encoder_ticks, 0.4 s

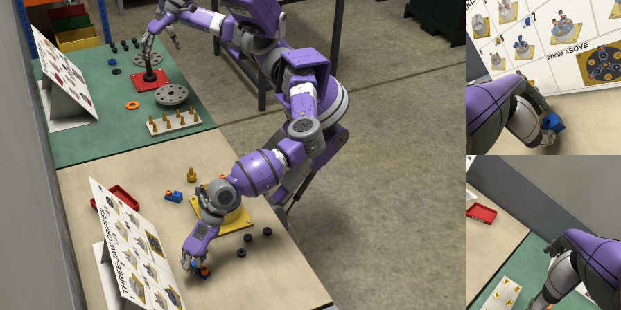R joints 132 47 -51 125 -94 116 -110, 422 -156 331, 0 0 -100, 100 0 0, 96, tips 15 -12 123, 21 106 124, 4 106 125, -13 107 122. L joints 128 68 -112 69 75 -44 38, 599 540 43, 0 0 -100, -89 -45 0, 36, tips 15 -21 124, 24 -72 126, 6 -72 126, -10 -40 66. Torso joints 358. Base. Camera 888 1447 1211, -32 -70 -64, -90 43 -2
3548,2586,1473,3469,975,3364,802,96,15,-12,123,21,106,124,4,106,125,-13,107,122,3503,2826,771,2836,2904,1548,2486,36,15,-21,124,24,-72,126,6,-72,126,-10,-40,66,358,0,0,2048

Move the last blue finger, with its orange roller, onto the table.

3548,2586,1473,3470,975,3364,802,96,15,-12,123,21,106,124,4,106,125,-13,107,122,3599,2912,847,2956,2971,1427,2289,36,15,-21,124,24,-72,126,6,-72,126,-10,-40,66,358,0,0,2048
